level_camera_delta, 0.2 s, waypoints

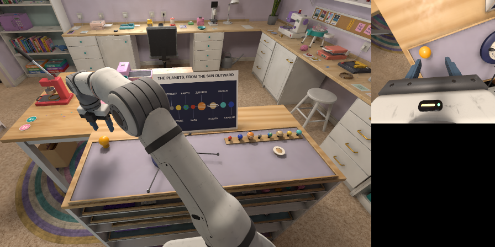R -351 523 544, 1 100 5, 99 -1 -14, 62. Base. Camera 658, 0 67 74, 100 0 0

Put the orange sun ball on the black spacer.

R484511505497483501500 B500500500
